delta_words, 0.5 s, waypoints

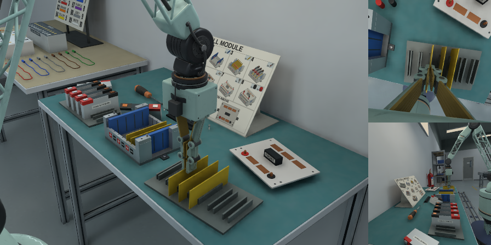R 15 591 887, 0 100 0, 72 0 -70, 2. Camera 668, 0 46 89, 100 0 0

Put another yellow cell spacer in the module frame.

R left 3 up 60 away 4 tipaway 0 close 2
